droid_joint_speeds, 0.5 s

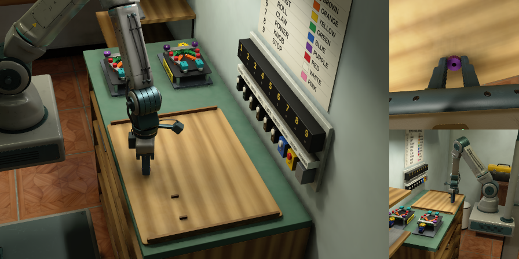R joints 5 37 -37 127 46 30 -63, 377 -236 24, 0 0 -100, -25 -97 0, 22. Torso joints 480. Base. Camera 127 -1374 1038, 26 76 -60, 95 -30 3

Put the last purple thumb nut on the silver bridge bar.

[-0.30, -0.29, -0.07, 0.11, -0.35, 0.06, -0.11, 0.89, 0.000, 0.000, 0.000, 0.000]
